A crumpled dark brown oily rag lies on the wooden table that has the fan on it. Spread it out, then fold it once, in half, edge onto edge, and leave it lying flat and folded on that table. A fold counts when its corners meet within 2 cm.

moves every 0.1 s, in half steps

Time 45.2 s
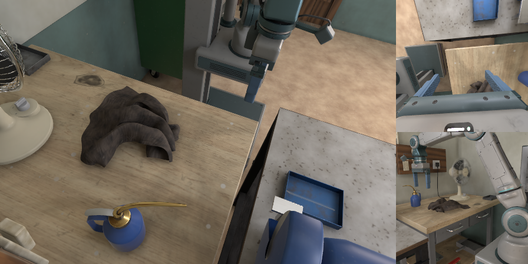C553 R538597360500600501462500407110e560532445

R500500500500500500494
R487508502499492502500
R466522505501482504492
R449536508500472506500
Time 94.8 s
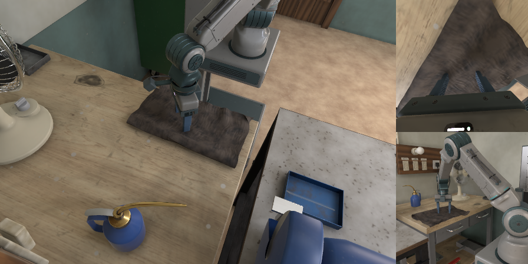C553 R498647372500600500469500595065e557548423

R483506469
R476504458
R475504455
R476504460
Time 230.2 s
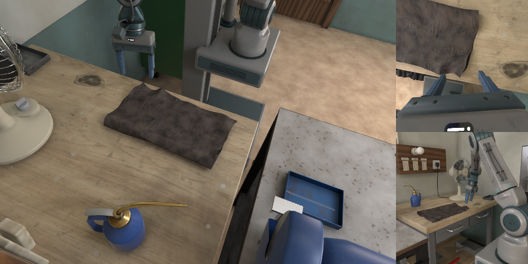C553 R462634404500598478400502509078e537538443

R500504494504460508503
R498506495504460506500
R497506497504460506503
R499506496504460506500
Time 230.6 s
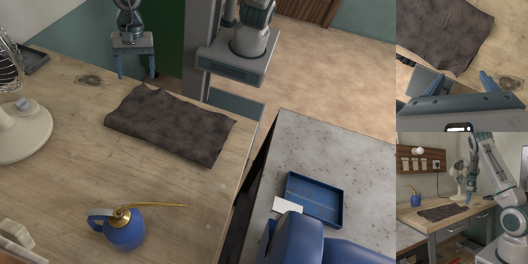C553 R461635403501598482402498481084e535540442

R499506497504462506503
R499506497506462506500e491502501
R499506497506460508503e498504495
R498504495504460508500e506508483
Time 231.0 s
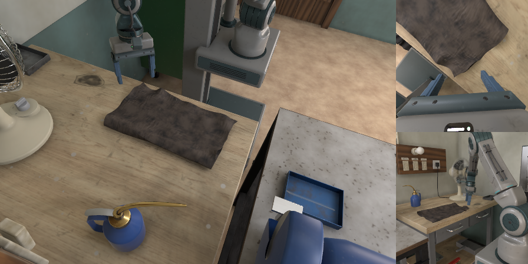C553 R461636403501599486412495454090e534540441

R500506494504460506503
R498506495506462506500e508512475
R498506499506462508503e510510476
R499506496504460508500e513512475
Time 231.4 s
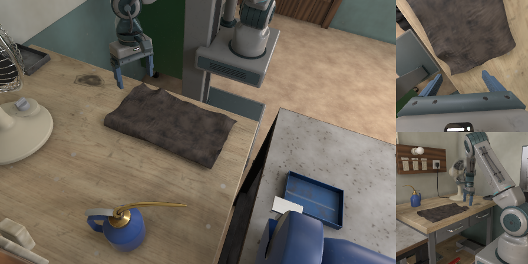C553 R461637402500600490428493431096e536543436

R499506497504460506503
R499508496504460506500e509512480
R499508497504464506500e510508482
R499514497504474506500
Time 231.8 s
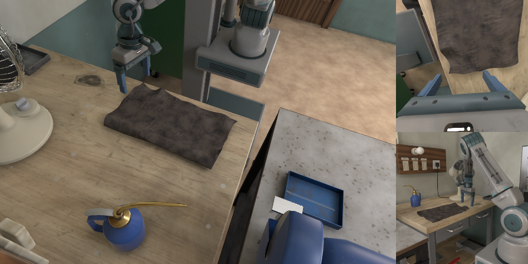C553 R461639401498600493451493413099e538545432

R497520497503486503500
R499526497502494501500
R499528497501496498500
R500528500501496498500
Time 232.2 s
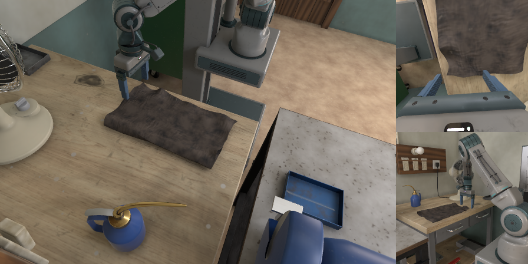C553 R460644400497600495458494410099e536547430

R501526498
R501516498
R500506500502500501500
hold
